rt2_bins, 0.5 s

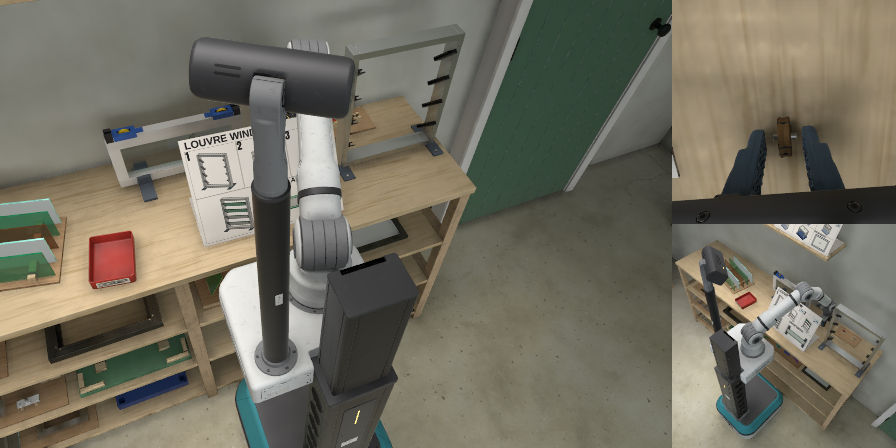R 661 -166 33, 0 1 -100, 100 3 0, 29. Base. Camera -528 292 1202, 55 -30 -78, -39 -92 8

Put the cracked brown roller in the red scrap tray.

0 128 128 128 127 128 127 255 128 128 128
